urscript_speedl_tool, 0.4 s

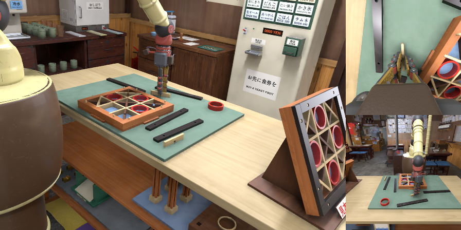R -16 462 1268, 1 100 0, -30 0 -96, 11. Base. Camera 507, 4 42 91, 100 -8 0

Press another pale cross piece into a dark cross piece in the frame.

speedl(in_tool([0.001, -0.001, 0.001, 0.00, 0.00, 0.00]), a=5)
rq_move(254)
set_base([0.000, 0.000, 0.000])
